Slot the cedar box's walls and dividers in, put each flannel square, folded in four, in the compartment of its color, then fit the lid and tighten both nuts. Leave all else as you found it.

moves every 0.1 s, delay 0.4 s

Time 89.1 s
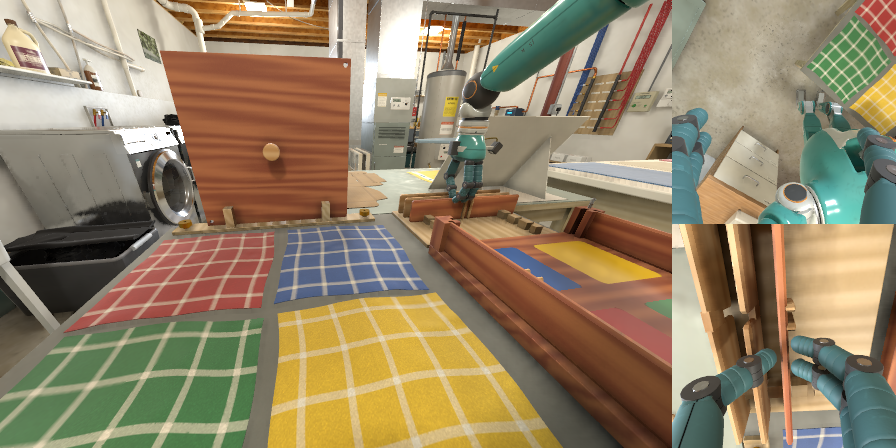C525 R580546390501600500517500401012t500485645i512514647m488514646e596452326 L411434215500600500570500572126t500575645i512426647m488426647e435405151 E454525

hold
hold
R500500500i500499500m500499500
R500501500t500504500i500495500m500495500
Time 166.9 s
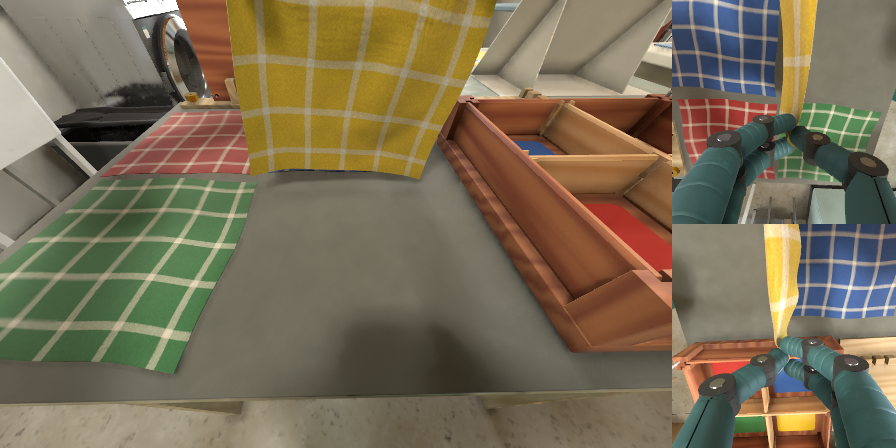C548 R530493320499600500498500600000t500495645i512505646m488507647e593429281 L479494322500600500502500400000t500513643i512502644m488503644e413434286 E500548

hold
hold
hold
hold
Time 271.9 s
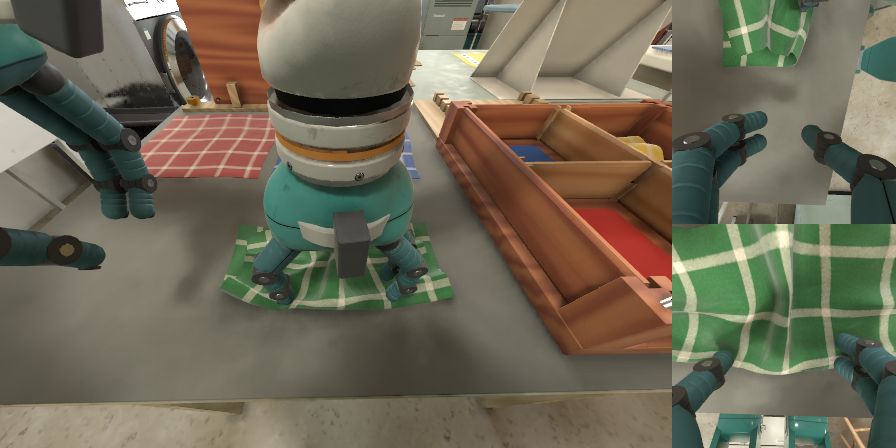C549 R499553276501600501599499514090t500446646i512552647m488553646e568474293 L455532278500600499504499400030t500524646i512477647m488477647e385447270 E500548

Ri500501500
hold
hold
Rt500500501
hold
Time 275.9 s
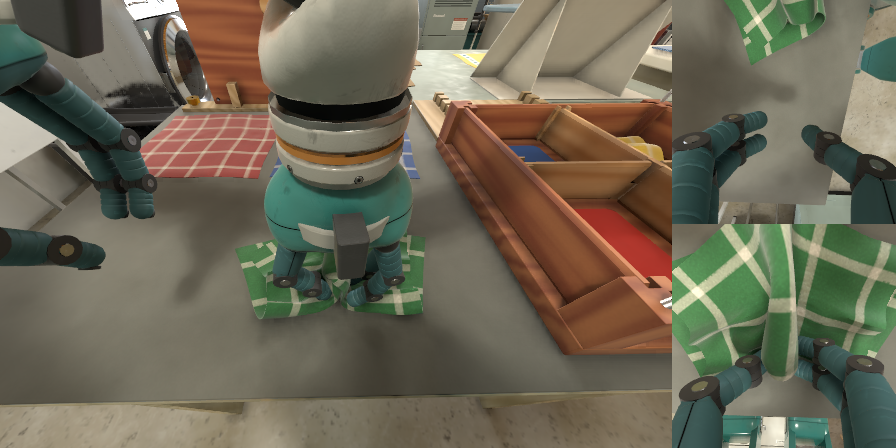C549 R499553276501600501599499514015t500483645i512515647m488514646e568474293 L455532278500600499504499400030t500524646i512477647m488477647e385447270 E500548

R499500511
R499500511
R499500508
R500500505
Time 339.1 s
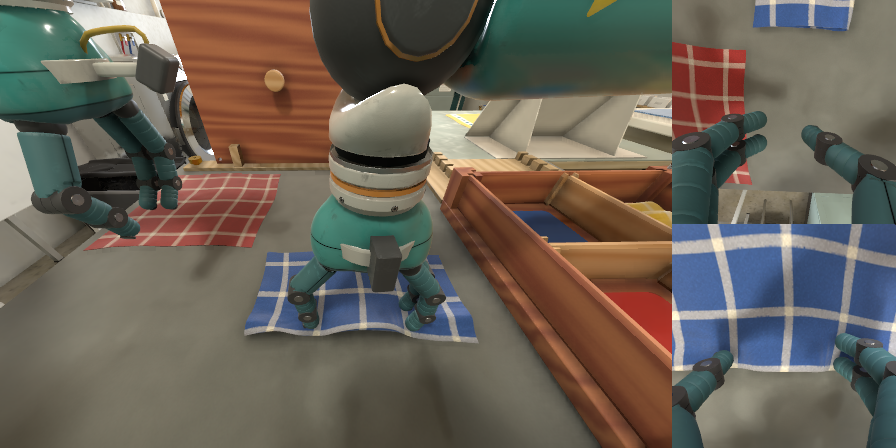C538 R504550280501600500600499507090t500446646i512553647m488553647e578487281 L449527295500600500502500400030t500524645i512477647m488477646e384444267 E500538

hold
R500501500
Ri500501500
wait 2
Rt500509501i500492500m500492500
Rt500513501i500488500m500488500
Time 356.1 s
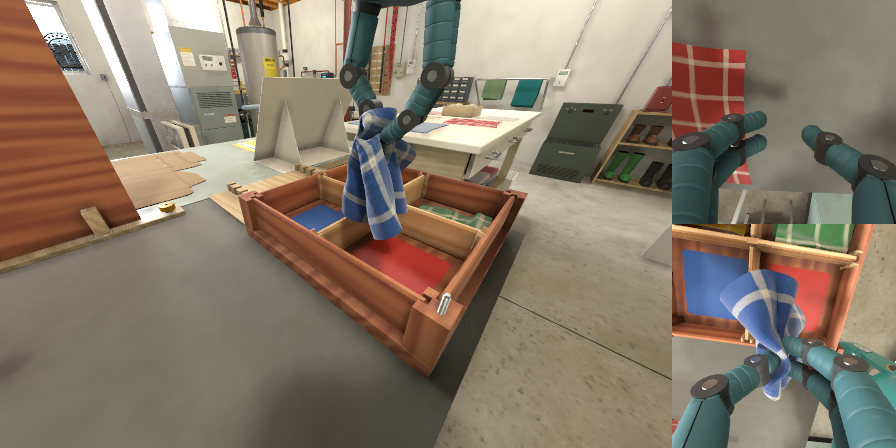C532 R515507309500600501583500444000t500490646i512506647m488505647e586450329 L417533242500600499572500430030t500524645i512477647m488477646e391451176 E455532

hold
hold
R498504501
R496508503500501500500
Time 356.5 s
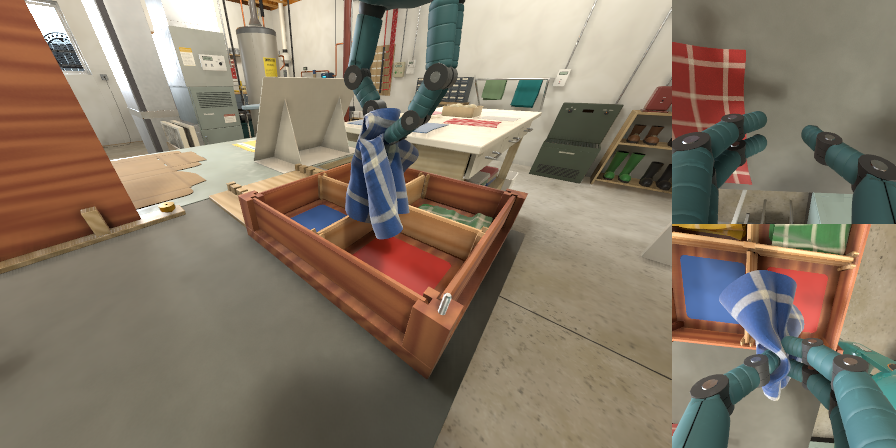C532 R515507309501600501583500444000t500490646i512506647m488505647e587450329 L417533242500600499572500430030t500524645i512477647m488477646e391451176 E455532

R494513506500502500500
R494516508500502500500
R493517508
R491515507500501501500
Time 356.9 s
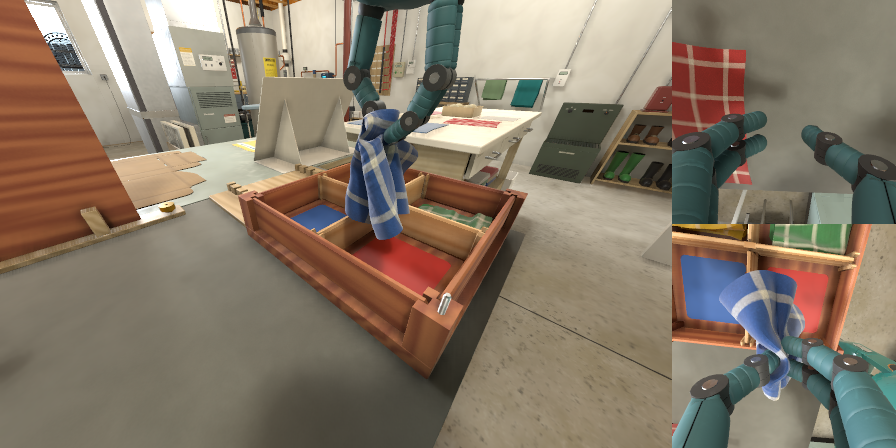C532 R514508309501600501583500444000t500490646i512506647m488505647e586451330 L417533242500600499572500430030t500524645i512477647m488477646e391451176 E455532

R490514509e491506504
R489513511e490506504
R488512511
R489510512
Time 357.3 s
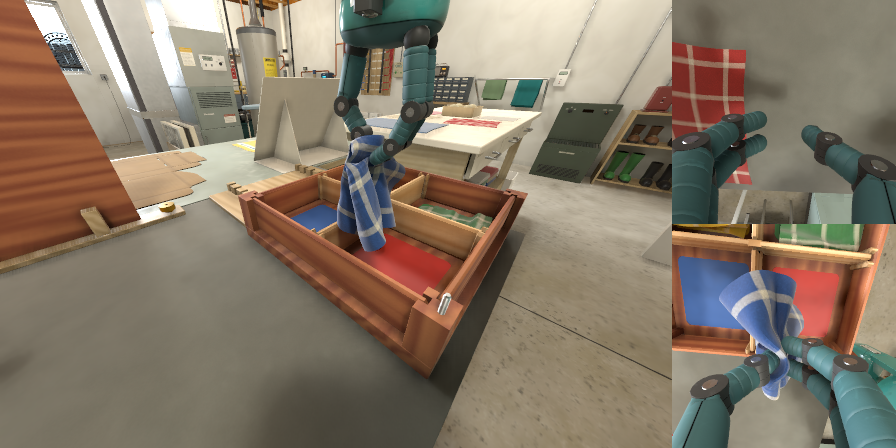C532 R511515312501600501581500442000t500490646i512506647m488505647e583455331 L417533242500600499572500430030t500524645i512477647m488477646e391451176 E455532

R490513511
R488511512
R487511512
R487512512
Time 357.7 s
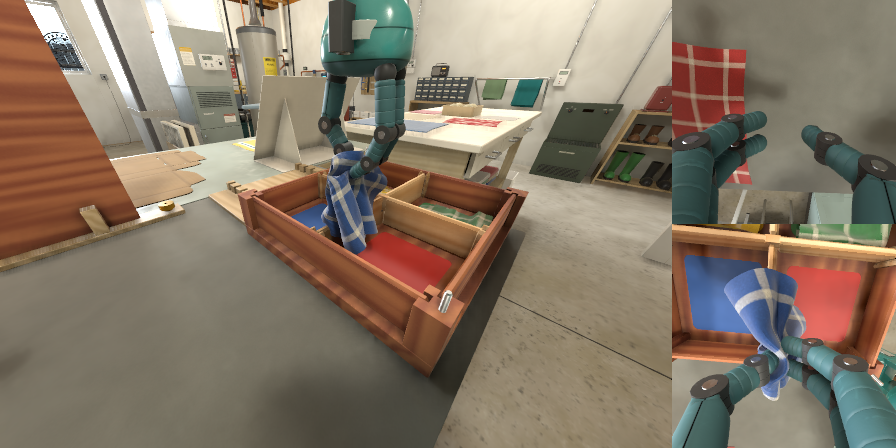C532 R506520317500600501581500441000t500490646i512506647m488505647e579458333 L417532242500600500572500430030t500524645i512477647m488477646e391450176 E455532

R488512511
R489512511
R490511509
R491510509
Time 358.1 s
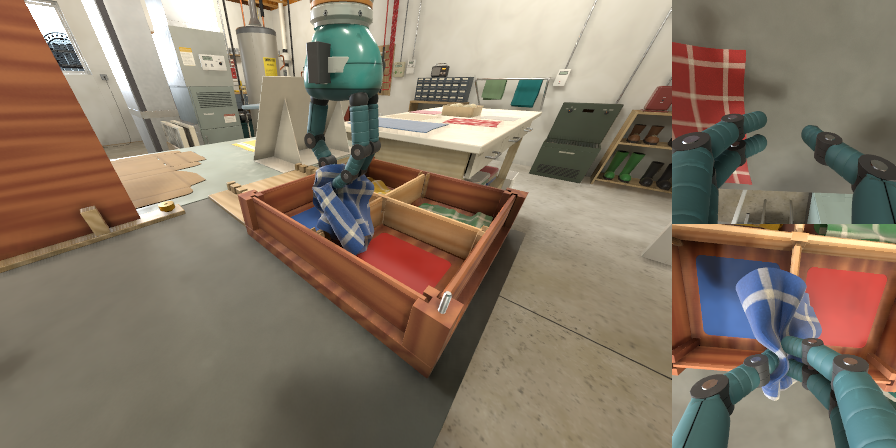C532 R501525322500600500581500441000t500490646i512506647m488505647e574463335 L417533242500600499572500430030t500524645i512477647m488477646e391450176 E455532

R493507507
R495505504
hold
hold
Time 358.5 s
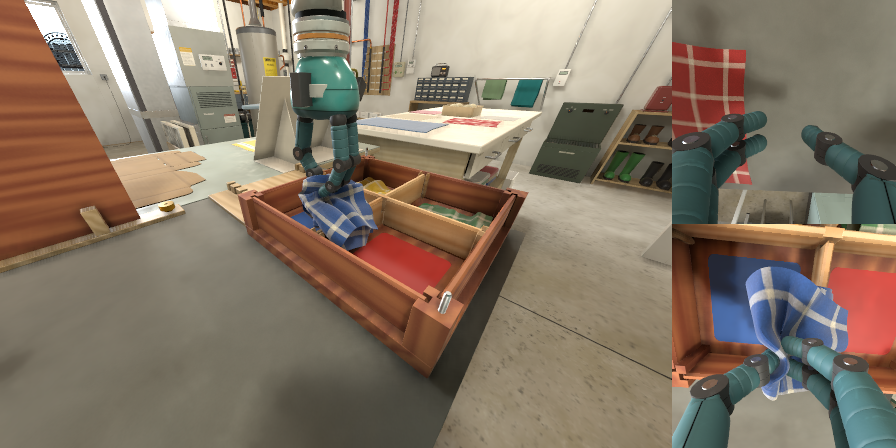C532 R496530327500600500581500441000t500490646i512506647m488505647e570466336 L417533242500600499572500430030t500524645i512477647m488477646e391450176 E455532

hold
R500500501
hold
hold
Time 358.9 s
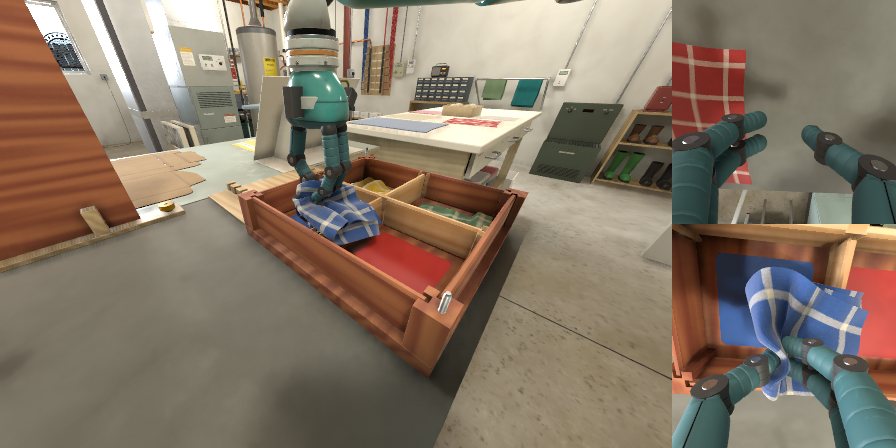C532 R495532328500600501581500441000t500490646i512506647m488505647e569467336 L417533242500600499572500430030t500524645i512477647m488477646e391450176 E455532

hold
hold
hold
R499500502
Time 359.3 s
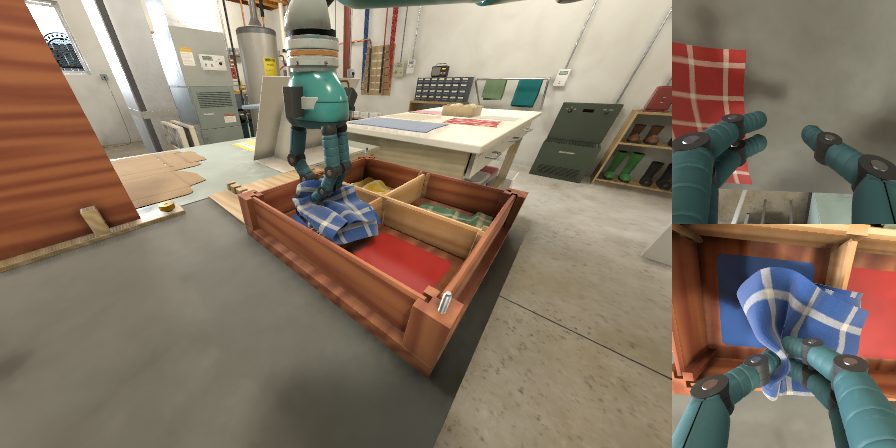C532 R495532329500600501581500441000t500490646i512506647m488505647e569467336 L417533242500600499572500430030t500524645i512477647m488477646e391450176 E455532

R497501504500499500500
R497501505500498500500
R497502505500498500500
R497502505500498500500
R498502504500498500500
R498501504500498500500
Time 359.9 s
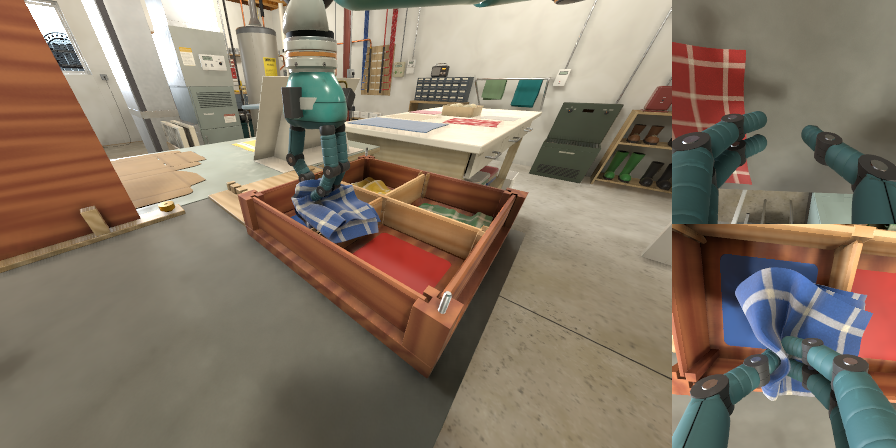C532 R494533330500600501582500443000t500490646i512506647m488505647e568468336 L417533242500600499572500430030t500524645i512477647m488477646e391450176 E455532

R497502505500498500500
R497502505500498500500
R497501505500498500500
R497501504
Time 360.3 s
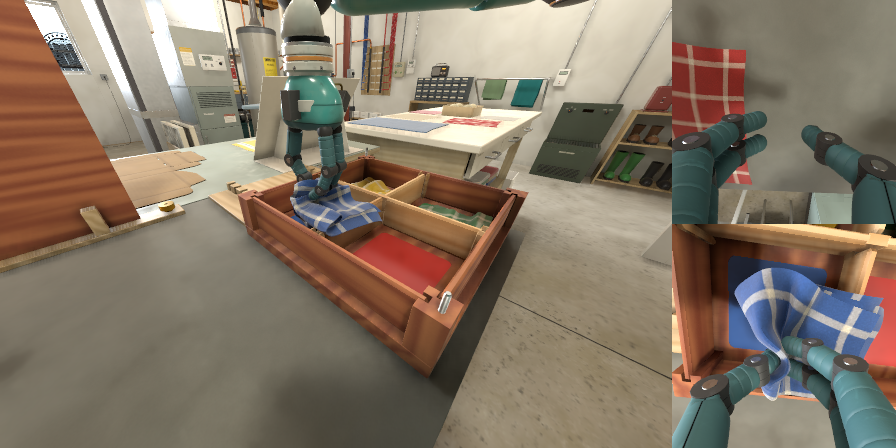C532 R493533332500600501584500445000t500490646i512506647m488505647e567468336 L417533242500600499572500430030t500524645i512477647m488477646e391450176 E455532

R497502504501498500500
R498502504
R497502504500498500500
R497502505
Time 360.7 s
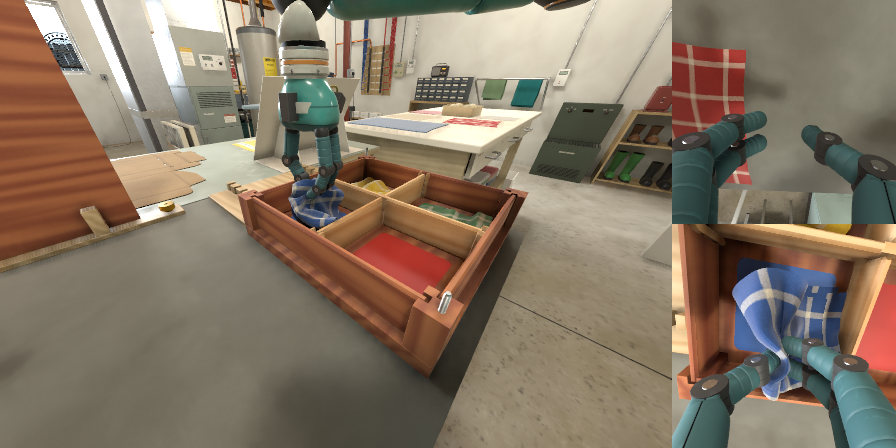C532 R491534334500600500585500447000t500490646i512506647m488505647e566469336 L417533242500600499572500430030t500524645i512477647m488477646e391450176 E455532

R497503504500499500500
R498503504500499500500
R498503504
R498502504500499500500
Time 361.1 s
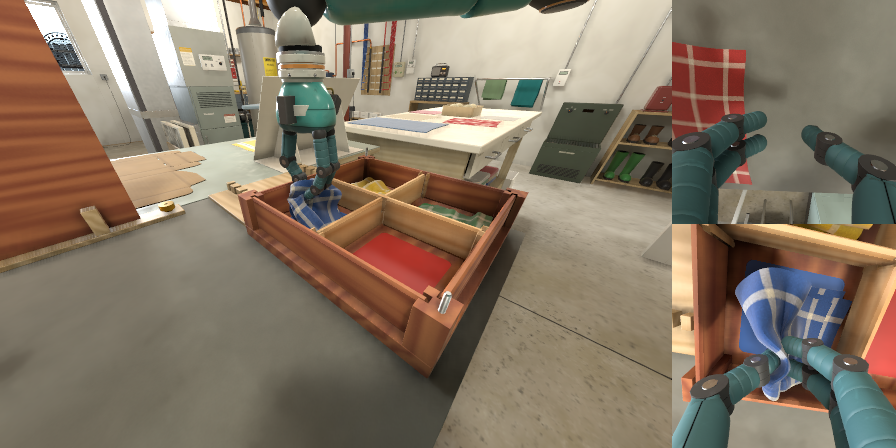C532 R490535336501600501586500450000t500490646i512506647m488505647e565470336 L417533242500600499572500430030t500524645i512477647m488477646e391450176 E455532

R497503504
R497504503
R497504503500499500500
R498504504
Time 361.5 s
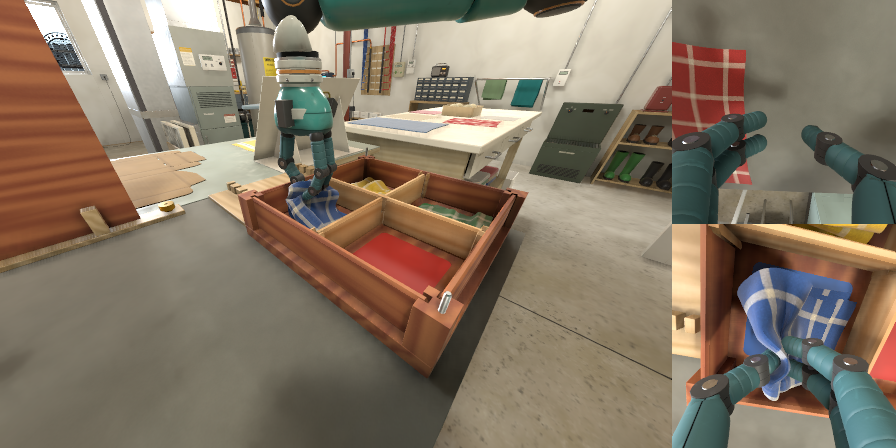C532 R489536338501600501587500451000t500490646i512506647m488505647e564470336 L417533242500600499572500430030t500524645i512477647m488477646e391450176 E455532

R498504503
R498504502
R498504503
R498505503500499500500
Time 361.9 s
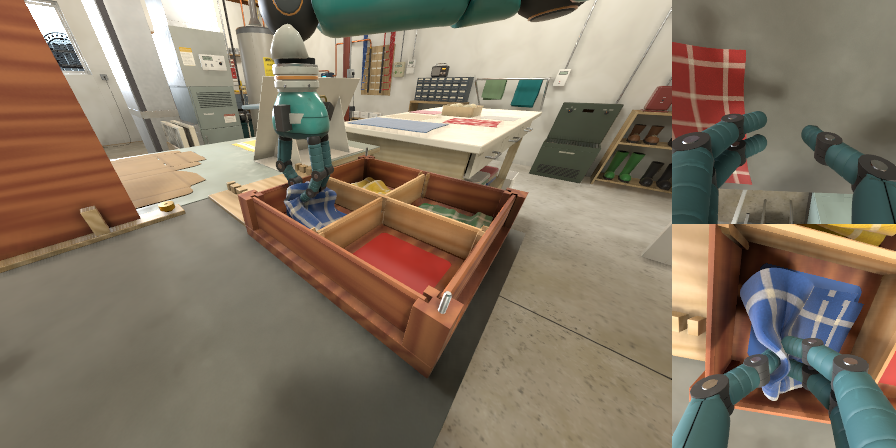C532 R488538340501600501588500452000t500490646i512506647m488505647e562472336 L417533242500600499572500430030t500524645i512477647m488477646e391450176 E455532

R498505502
R498505501
R498505502
R499505502
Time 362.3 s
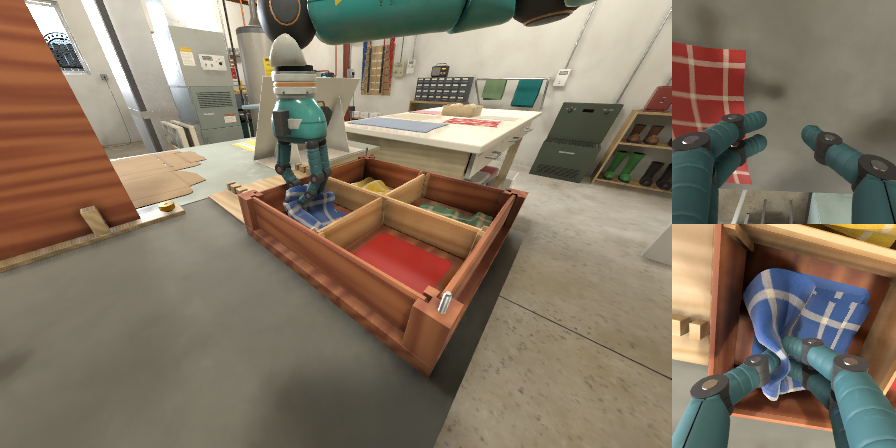C532 R487540341501600501588500452000t500490646i512506647m488505647e561473337 L417533242500600499572500430030t500524645i512477647m488477646e391450176 E455532

R499504501
R500503500
hold
hold
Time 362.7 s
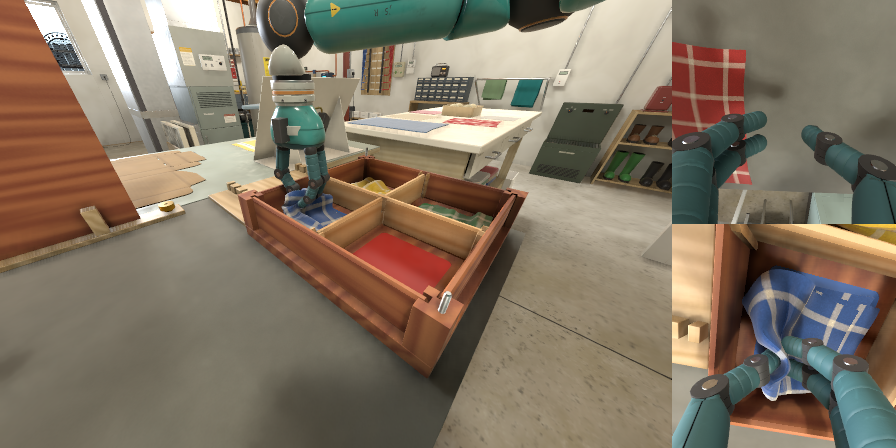C532 R486542341501600501588500453000t500490646i512506647m488505647e560474336 L417533242500600499572500430030t500524645i512477647m488477646e391450176 E455532

hold
R502502501
R503504501500501500500
R504505500
R505505500500501500500
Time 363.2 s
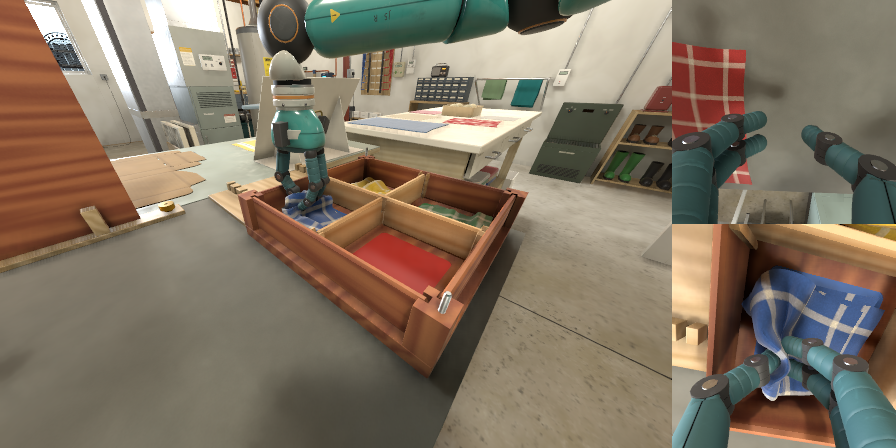C532 R486543341501600501588500453000t500490646i512506647m488505647e560474336 L417533242500600499572500430030t500524645i512477647m488477646e391450176 E455532

R503503500500501500500
hold
hold
Rt500518491i500487494m500487494
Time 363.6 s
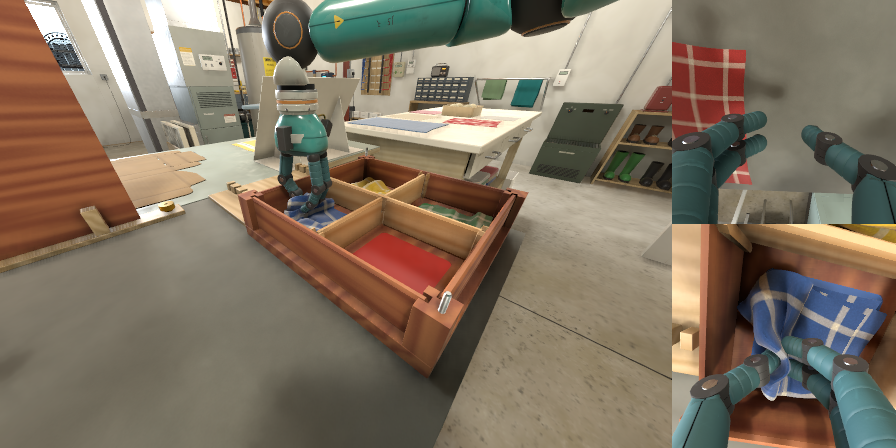C532 R488545342501600501588500452000t500490646i512506647m488505647e562475336 L417533242500600499572500430030t500524645i512477647m488477646e391450176 E455532

R500500500t500506496i500498497m500498497
Rt500493499i500511499m500511499
Rt500488500i500515500m500515500
Rt500487501i500515501m500516501
Rt500493501i500508501m500508501
Rt500498500
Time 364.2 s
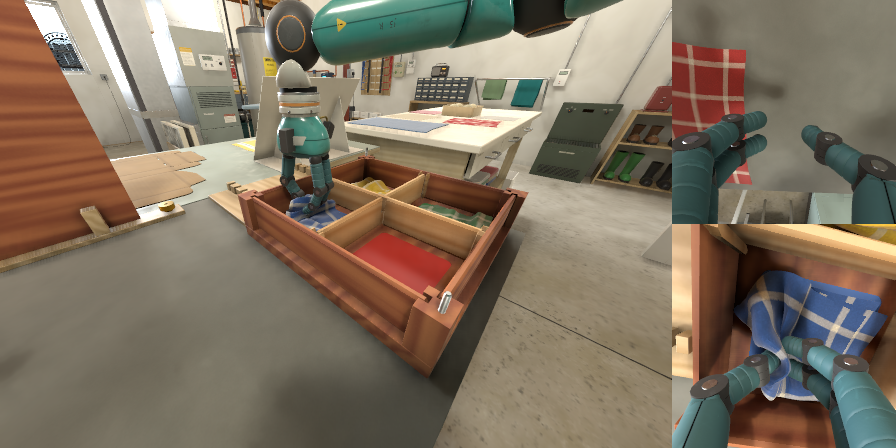C532 R488545342501600501587500451000t500490645i512507646m488507646e562475336 L417533242500600499572500430030t500524645i512477647m488477646e391450176 E455532

hold
hold
hold
hold
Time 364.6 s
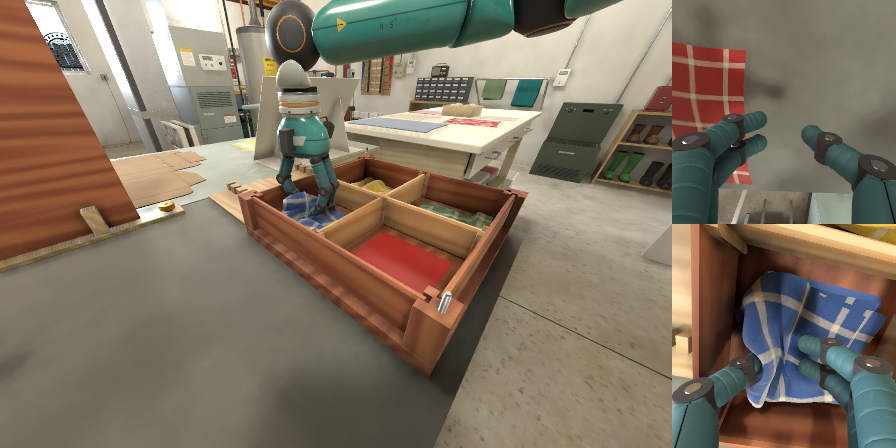C532 R488545342501600501587500451026t500478645i512521647m488522647e562475336 L417533242500600499572500430030t500524645i512477647m488477646e391450176 E455532

hold
R499496500
R498492501
R496489502
R495487504
R494486504
R494486504
R496486504500499500500
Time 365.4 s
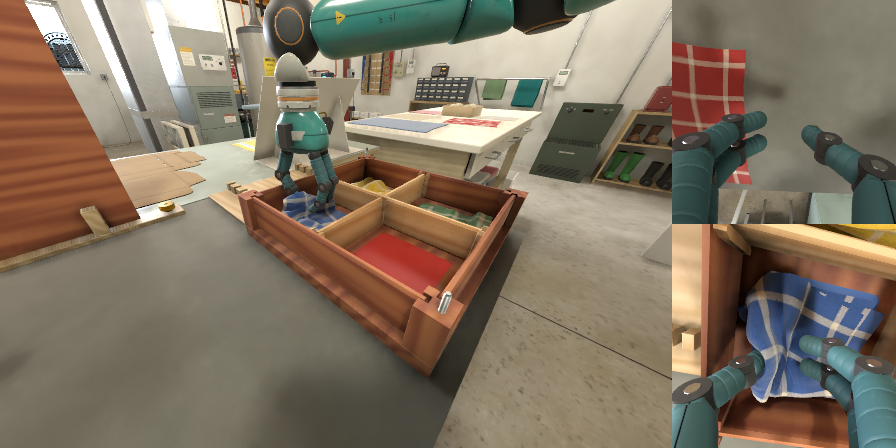C532 R487542342500600501587500451026t500478645i512521647m488522647e561474336 L417533242500600499572500430030t500524645i512477647m488477646e391450176 E455532

R497485503500497500500
R498484502500497500500
R500483501500497500500
R503484501500495500500e503488500
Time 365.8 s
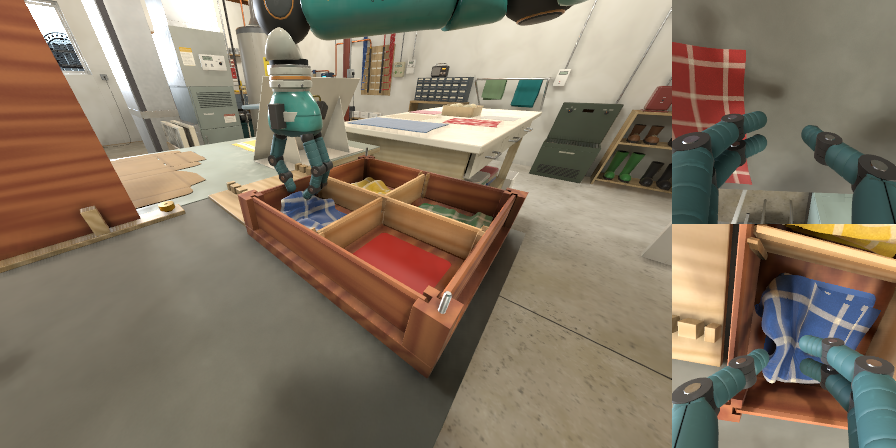C532 R485536344500600501588500452026t500478645i512521647m488522647e559471337 L417533242500600499572500430030t500524645i512477647m488477646e391450176 E455532

R505484500500493500500
R507486499500493500500
R508487499500492500500
R508487498500492500500
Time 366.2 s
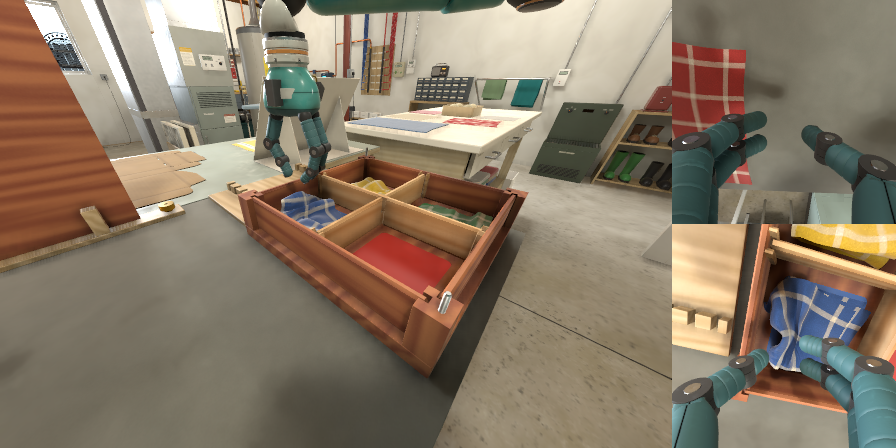C532 R485529345500600501590500457026t500478645i512521647m488522647e560467337 L417533242500600499572500430030t500524645i512477647m488477646e391450176 E455532

R509487498500493500500
R509487498500493500500
R509487499500492500500
R507489499500493499500
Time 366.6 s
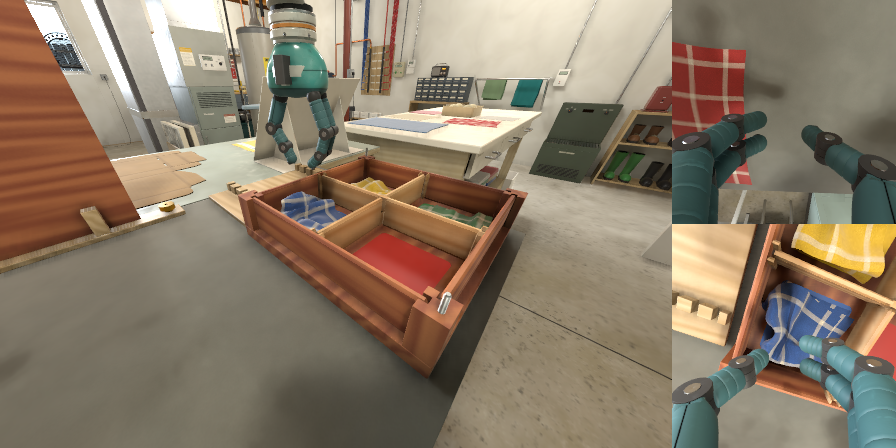C532 R488523344500600501595500468026t500478645i512521647m488522647e563464337 L417533242500600499572499430030t500524645i512477647m488477646e391450176 E455532

R506490499500494499500
R505492499500495500500
R504494499500497500500
R502497500
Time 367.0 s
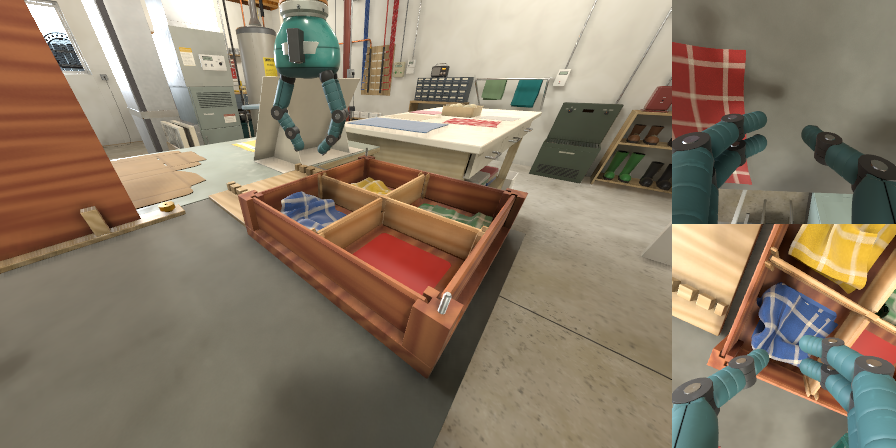C532 R492517343500600501598500479026t500478645i512521647m488522647e567461336 L417533242500600499572500430030t500524645i512477647m488477646e391450176 E455532

hold
R500500500
hold
R500500500500499500500t500496500i500504500m500504500
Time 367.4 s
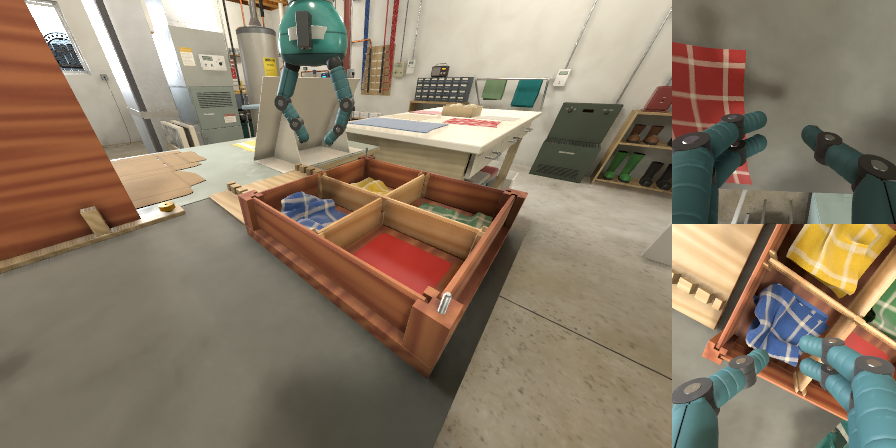C532 R494515343500600501599500484026t500478645i512521647m488522647e568460336 L417533242500600499572500430030t500524645i512477647m488477646e391450176 E455532

R500503500500496500500
R500507499500492500500t500496500
R500511497500488500500
R499514495500485500500
R499515495500484500500
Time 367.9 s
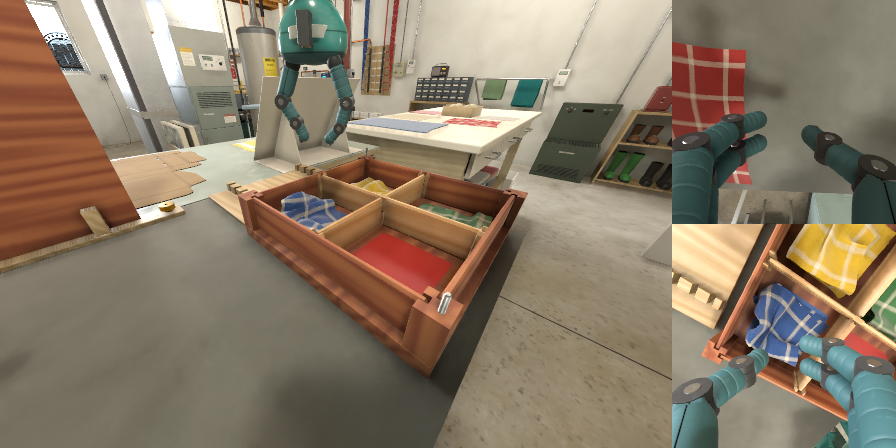C532 R494515343500600501599500485030t500476645i512523647m488523647e568460336 L417533242500600499572500430030t500524645i512477647m488477646e391450176 E455532

R499515496500484500500
R499514496499484500500
R498514496500484500500
R498514496500484500500
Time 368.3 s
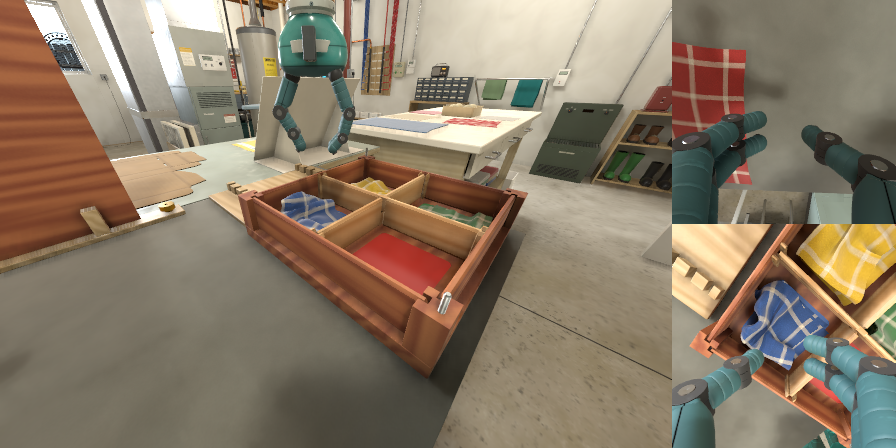C532 R494520341500600501600500505035t500473645i512525647m488525647e568462336 L417533242500600499572500430030t500524645i512477647m488477646e391450176 E455532

R498514495500484500500
R498515496500484500500
R498516497500484500500
R498518498500484500500
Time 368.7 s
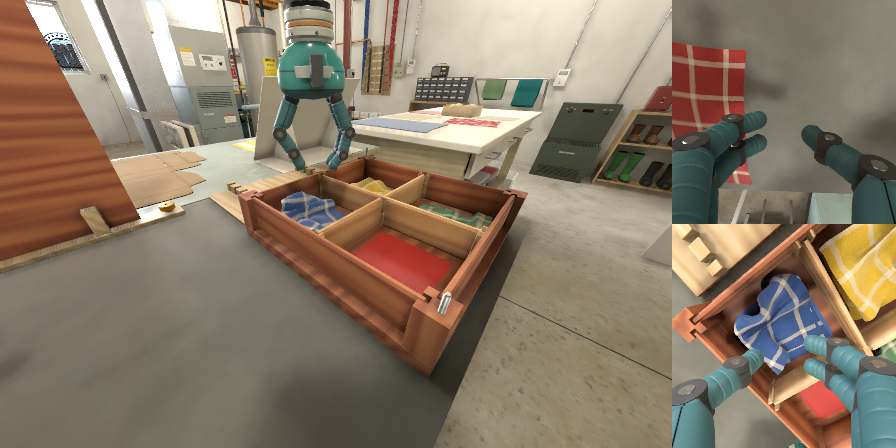C532 R493526340500600501596500529035t500473645i512525647m488525647e567465336 L417533242500600499572500430030t500524645i512477647m488477646e391450176 E455532

R498519499500484500500
R498518500500485501500
R499516500500488501500
R500513500500491500500
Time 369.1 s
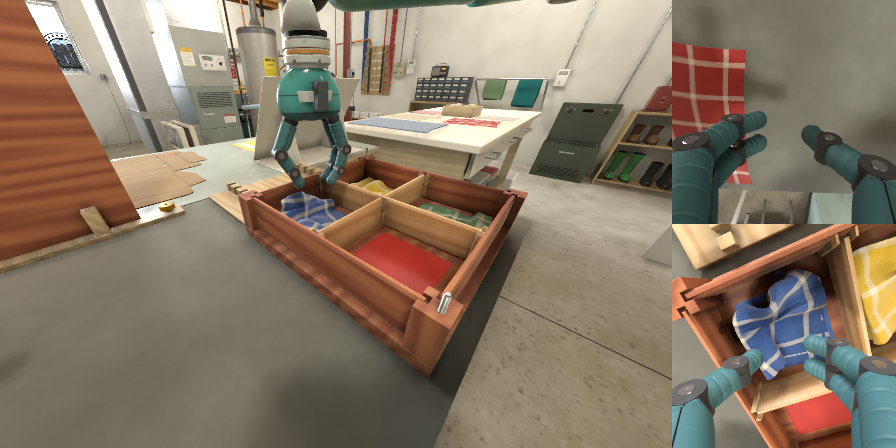C532 R492533338500600501586500551035t500473645i512525647m488525647e566469336 L417533242500600499572500430030t500524645i512477647m488477646e391450176 E455532

R499509500500493500500
R499505500500496500500
hold
hold
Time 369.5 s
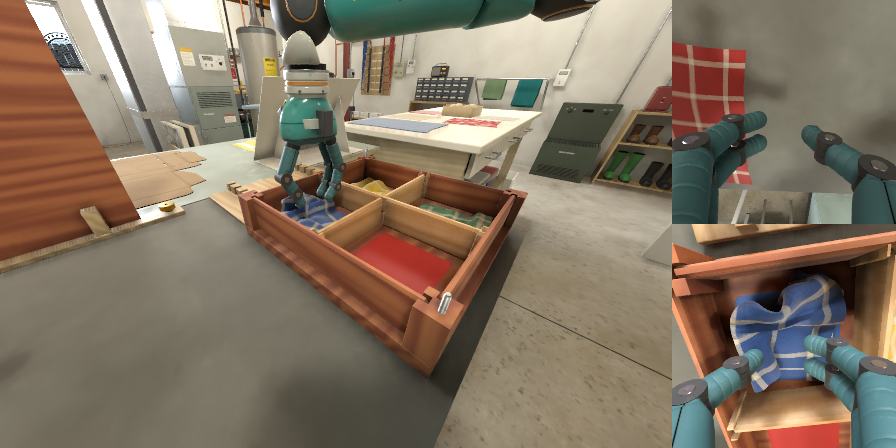C532 R492541338499600501573500568035t500473645i512525647m488525647e566472336 L417533242500600499572500430030t500524645i512477647m488477646e391450176 E455532

hold
R499500501
R498500503
R497500504
R496501503
R495501503
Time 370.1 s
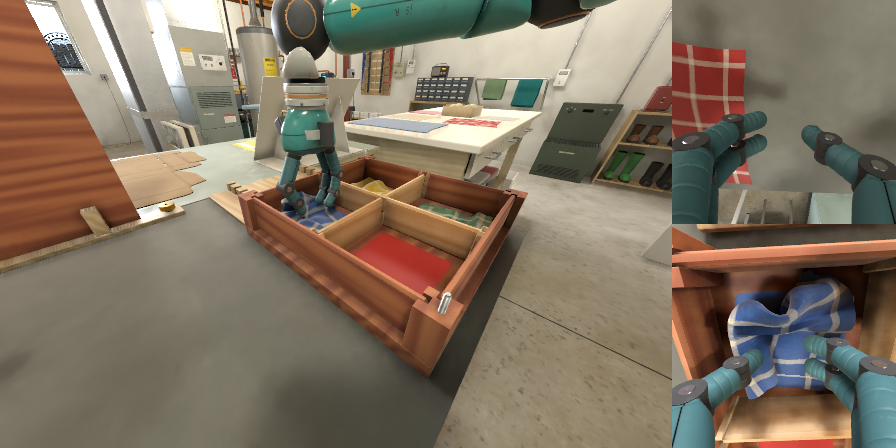C532 R491543338499600501570500572035t500473645i512525647m488525647e565473336 L417533242500600499572500430030t500524645i512477647m488477646e391450176 E455532

R495501504
R496501504
R497501504
R497501504
